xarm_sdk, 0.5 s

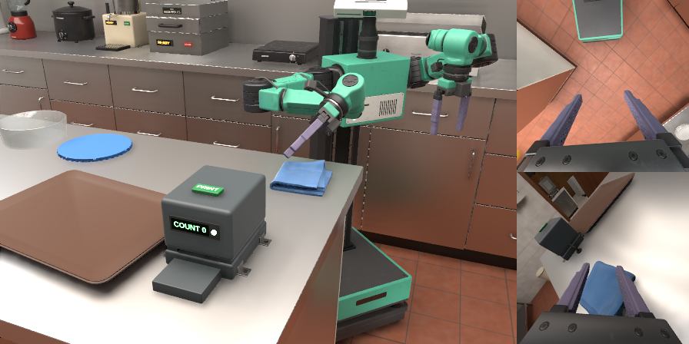R 446 -478 73, 23 -84 -50, -80 13 -59, 50. L 451 -3 63, 0 0 -100, 0 100 0, 80. Camera 1378 -964 486, -84 36 -41, 39 92 0
right.set_servo_cartesian([446.2, -477.7, 73.4, -130.3, -39.5, -136.3])
right.set_gripper_position(531)
left.set_servo_cartesian([450.8, -3.5, 63.2, 179.9, -0.1, -179.9])
left.set_gripper_position(850)

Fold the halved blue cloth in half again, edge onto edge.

right.set_servo_cartesian([458.4, -475.2, 78.5, -137.0, -28.3, -147.1])
left.set_servo_cartesian([450.6, -3.6, 63.3, 179.9, -0.1, -179.9])
